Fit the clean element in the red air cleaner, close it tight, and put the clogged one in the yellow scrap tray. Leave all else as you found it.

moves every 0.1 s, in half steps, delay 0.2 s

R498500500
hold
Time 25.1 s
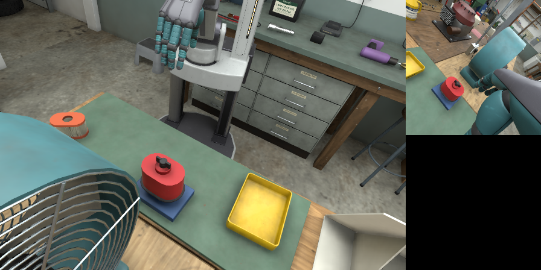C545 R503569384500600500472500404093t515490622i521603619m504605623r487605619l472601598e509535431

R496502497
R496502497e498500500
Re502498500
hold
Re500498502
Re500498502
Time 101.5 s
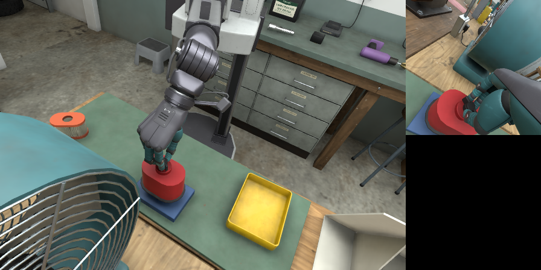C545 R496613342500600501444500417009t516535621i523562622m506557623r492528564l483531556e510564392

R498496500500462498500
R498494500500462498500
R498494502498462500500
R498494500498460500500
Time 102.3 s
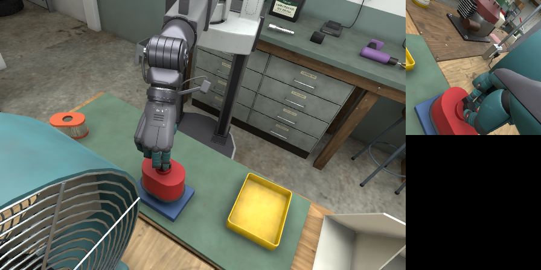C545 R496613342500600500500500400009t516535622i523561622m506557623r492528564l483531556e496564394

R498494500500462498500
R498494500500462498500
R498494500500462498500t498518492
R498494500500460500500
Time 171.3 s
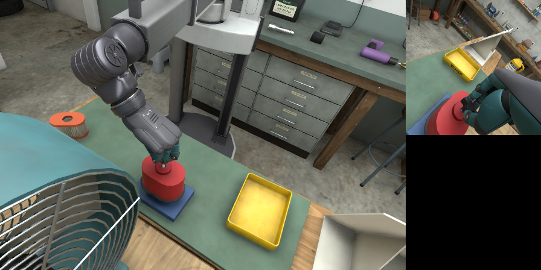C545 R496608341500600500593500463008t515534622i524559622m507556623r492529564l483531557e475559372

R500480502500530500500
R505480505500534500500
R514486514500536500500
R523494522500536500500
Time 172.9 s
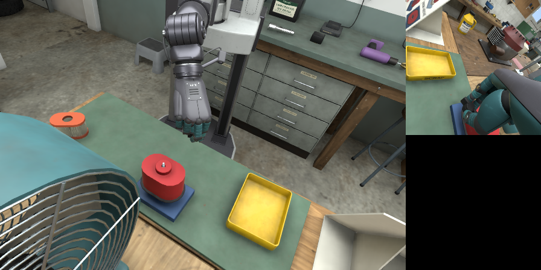C545 R514607358501600500524499403008t515534622i524559622m507556623r492529564l483531557e505558408

R525544522502532500500
R519556519500528500500
R512566512500520500500
R506568503500510500500
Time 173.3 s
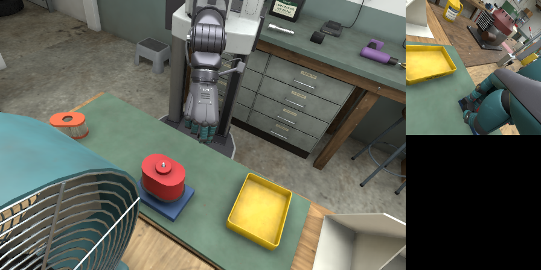C545 R521616364500600500498500400008t515534622i524559622m507556623r492529564l483531557e518566416

R500570498500506500500
R498570498500504500500
R498564500500504500500
R500558502
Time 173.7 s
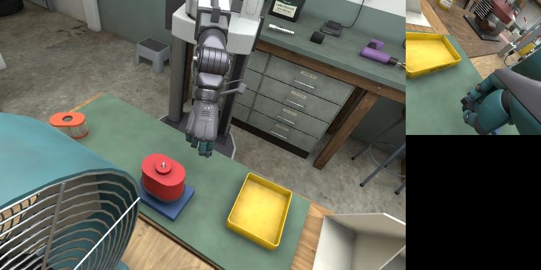C545 R522629364500600500492500400008t515534622i524559622m507556623r492529564l483531557e520575417

R500546502500502500500
R498532500
R496516499500502500500
hold
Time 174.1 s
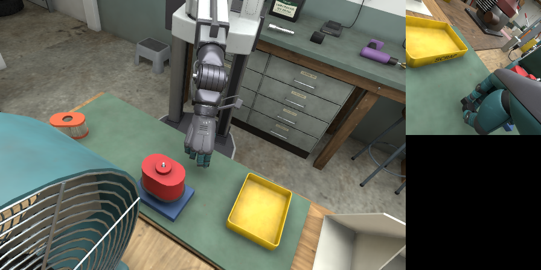C545 R522641364500600500490500401008t515534622i524559622m507556623r492529564l483531557e521586417

R498500500
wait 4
R498502498
hold
hold
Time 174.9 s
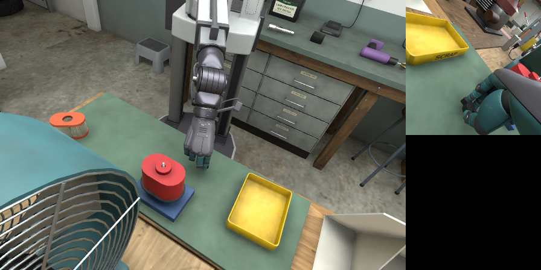C545 R522641364500600500489500401008t515534622i524559622m507556623r492529564l483531557e521587417

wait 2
R498502500
R498506500
R498508500
R498508500
R496510499
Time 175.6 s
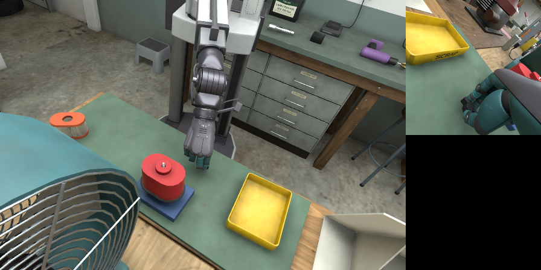C545 R522642364500600500489500401008t515534622i524559622m507556623r492529564l483531557e521588417

R496510499
R496508497
R498506498t502520492i498491497m498491496
R498504500
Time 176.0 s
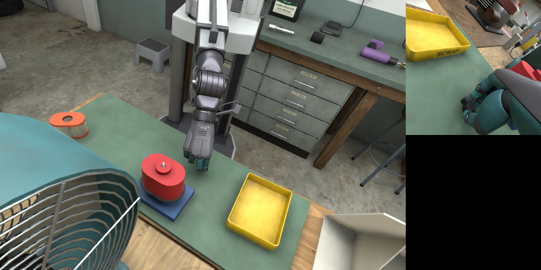C545 R522644364500600500489500401008t515534622i524559622m507556623r492529564l483531557e521589417

hold
hold
Rt502518493i497489497m500492497
hold
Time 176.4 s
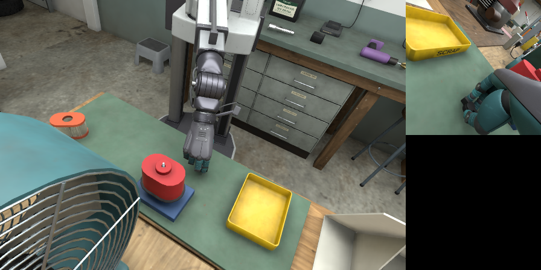C545 R522645364500600500489500401008t515535622i525560622m505556623r492529564l483531557e521590417

Rt501514495i498491498m500494497
Rt500505499i500497499m500498499r500500499
Rt500499500i501500500m500500499r500500501l500500501
Ri500501500m500501500r499500500l499500500
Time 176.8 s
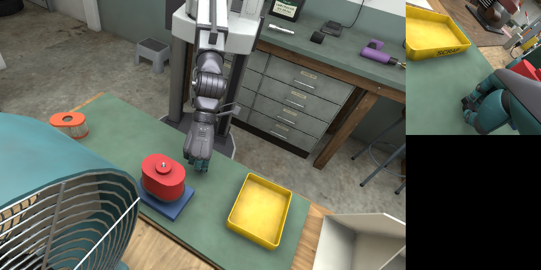C545 R522645364500600500489500401008t515535622i524560622m505556623r492529564l483531557e521590417

Ri500502500r500500499l500500499
Rt500500499i500503500m500501500r500500499l501500500
Rt500498500i500504500m500503500l501500500
Rt500493500i500508500m500509499r500500503l500499504
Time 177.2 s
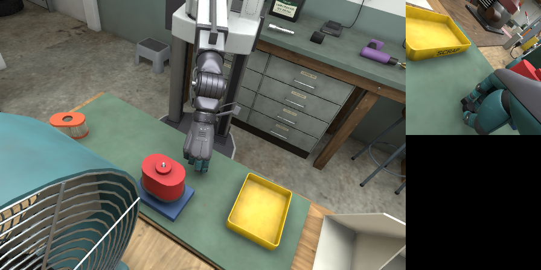C545 R522645364500600500489500401012t515533622i525562623m505558624r492529564l482531556e521590417

Rt500491500i500511500m500514499r500499506l500500508
Ri499509500r499501509l500500506
Ri499504500m501506500r499502507l500501508
Rr499502505
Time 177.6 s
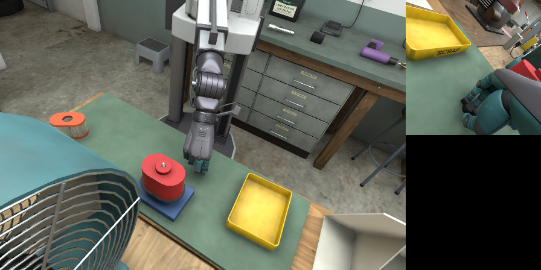C545 R522645364500600500489500401029t515526622i525571623m505568623r492529569l483531561e521590417

Ri500498500r500501503l500501503
Rr500501503l500501502
Rl500501502
Rl500501504
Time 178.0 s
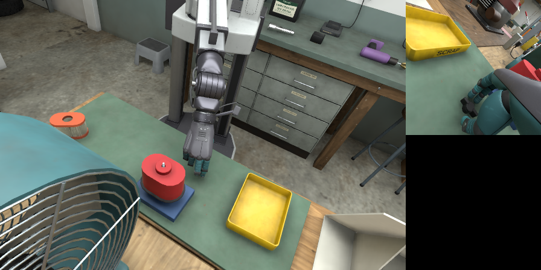C545 R522645364500600500489500401033t515524622i524572623m506572623r491531577l482532567e521590417

Rr500500501
Rt500497500i500502500m500502500l500500502
R498490500t500494500i500506500m500506500
R498476500500502500500t500491500i500509500m500509500l500500501
R498460498500504500500t500489500i500511500m500511500
R498448498500506500500t500488500i500511500m500511500
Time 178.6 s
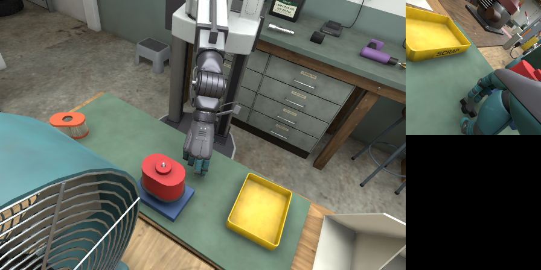C545 R522643364500600500489500401043t515519622i524577623m506577623r491531578l482532570e521588417

R496440497500506500500t500488500i500511500m500511500
R494432499500506500500t500488500i500511499m500511500
R494430499500506500500t500489500i500510498m500511500
R496430499500508500500t500490500i500509498m500510500
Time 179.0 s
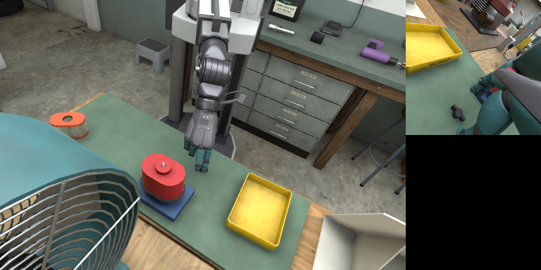C545 R522630364500600500484500401072t515504622i524591623m506591623r491531579l482532570e521578417

R496430497500508500500m500507500
R495430495502508500500
R486434488502510500500
R475442478500512500500
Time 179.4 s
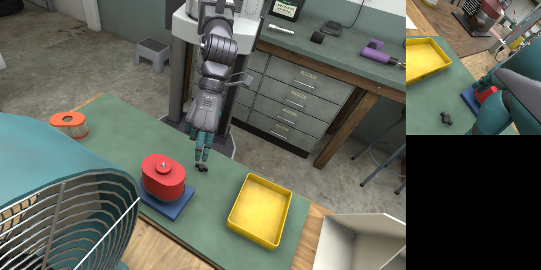C545 R521615364500600500479500402090t515495622i524600620m507601623r491531579l482532570e522566417

R463454466500516500500
R454468459500518500500
R448482454500518500500
R447490451500518500500
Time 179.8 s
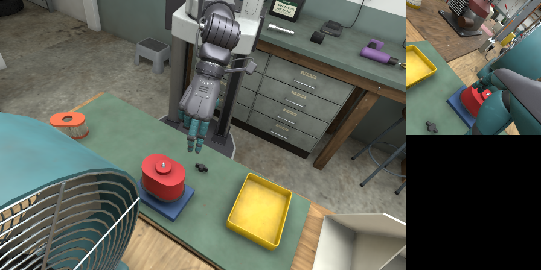C545 R514605358500600500468500405091t515494622i524600620m507601623r491531579l482532570e519557410

R445496451500518500500
R446502455500518500500
R450512458498516500500
R453522463498514502500
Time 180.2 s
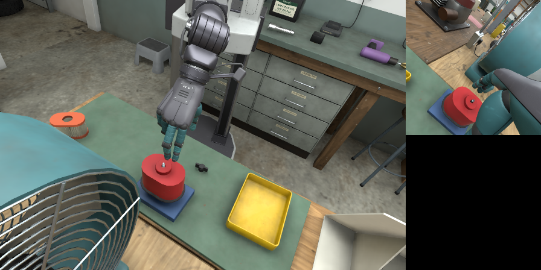C545 R504604348501600501456501410091t515494622i524600620m507601623r491531579l482532570e513556399

R467542475500510502500
R484558487
R493562493
R494558497
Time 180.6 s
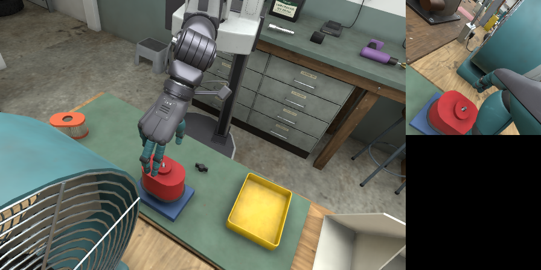C545 R497612342500600500450501414091t515494622i524600620m507601623r491531579l482532570e509563393

R496546497
R498532500
R498518500
hold
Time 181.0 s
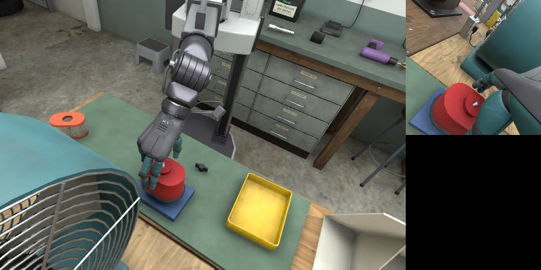C545 R496622342500600500450500414091t515494622i524600620m507601623r491531579l482532570e509571392

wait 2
Rt500504500i500497501m500497500
Rt500505500i500496501m500496500
Rt500505500i500495501m500495500
Rt500505500i500496501m500495500
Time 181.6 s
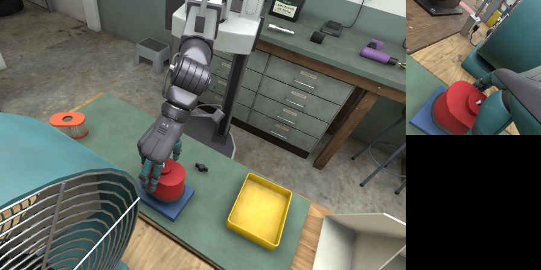C545 R496623342500600500450500414088t515496622i524599621m507600623r491531579l482532570e509572392

Rt500505500i500499500m500495500
Rt500505500i500497501m500495500
Rt500504500i500494501m500495500
Rt500503500i500490501m500495500
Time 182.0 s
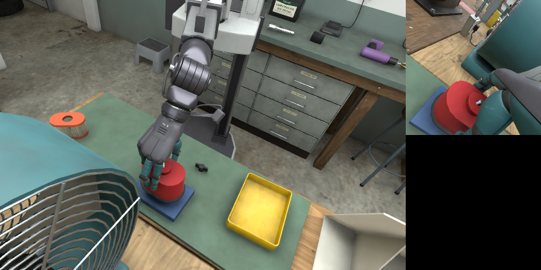C545 R496623342500600500450500414077t515502622i524594622m506594623r491531579l482532570e509572392

Rt500503500i500495501m500495500
Rt500498500m500495500
Rt500503500i499494501m500498500
Rt501514500i499487501m500494500r500499496l501500498
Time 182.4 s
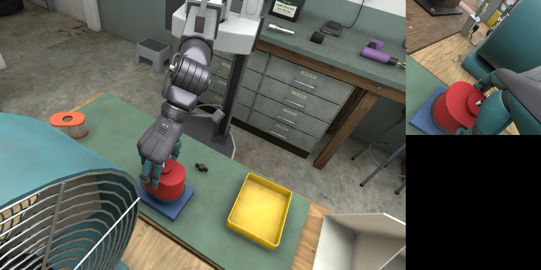C545 R496623341500600500450500414070t515504622i524591622m506588623r491531579l482532570e509572392

R500500502t501525498i499482501m500488499l501499496
Rt502528497i499481500m499486498r500499496l502499496
Rr500499496l502499496
Rr500499496l501500496
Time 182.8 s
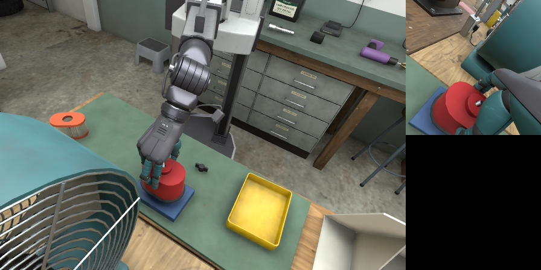C545 R496623341500600500450500414066t515506622i524588623m506587623r492530575l483531566e509572392

Rt502527496i499484500m500487498r500499496l501499496
Rr500499496l501499496
Rr500499496l501500496
R500498502
R498496500r500499496l500500498
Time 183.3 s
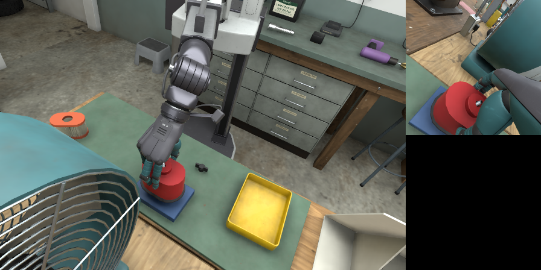C545 R496623341500600501450501414066t515506622i524588623m507587623r492529571l484530561e509572392

R498492498
R498488500r500500496l500500498
R498484502
R498480502
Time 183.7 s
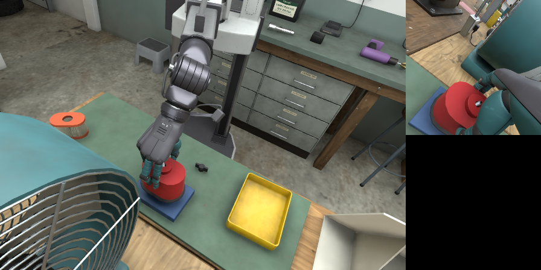C545 R496622341500600500450500414066t515506622i524587623m507587623r492528567l484530558e509571392

R500476500r500500497
R500474500
R500470500
R498466502
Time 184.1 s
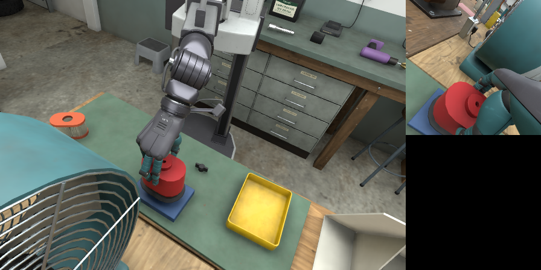C545 R496618341500600500450500414066t515506622i524587623m507587623r492528565l483531556e509567392

R496462499
R496456497
R496456497
R496456497
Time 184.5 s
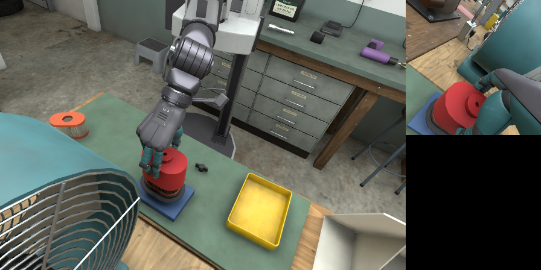C545 R496611341500600500450500413066t515506622i524587623m507587623r492528565l483531556e509560392

R498458498
R498462500
R498464500
R496470499
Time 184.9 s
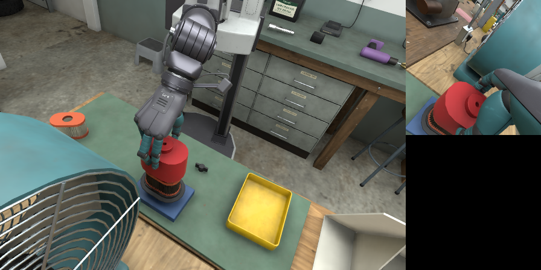C545 R496602341500600500450500414066t515506622i524587623m507587623r492528565l483531556e509553392

R498476500
R498482500
R498490500
hold
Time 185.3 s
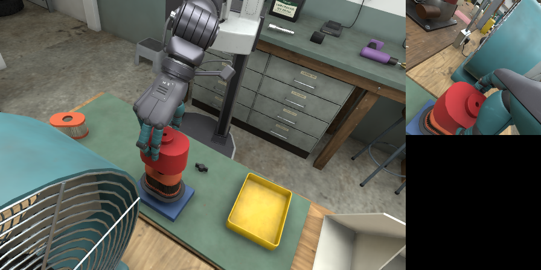C545 R496596341500600500450500414066t515506622i524587623m507587623r492528565l483531556e509549392

hold
R489498508
R481498517
R470500528
